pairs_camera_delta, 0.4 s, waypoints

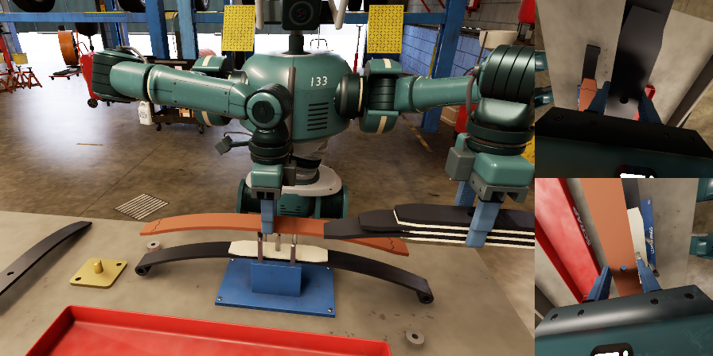R 4 74 623, 0 89 45, 12 -45 89, 45. L 283 69 482, 0 89 45, -13 45 -88, 45. Base. Camera 540, 0 -89 -45

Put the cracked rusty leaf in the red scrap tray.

R: position x=-50 y=+53 z=-68 rotation rx=-0.4 ry=+0.5 rz=-0.1 grip=-12 | L: position x=-1 y=-8 z=-3 rotation rx=-0.4 ry=-0.4 rz=+0.0 grip=-12 | base forward=+0 left=+0 turn_left=+0.0
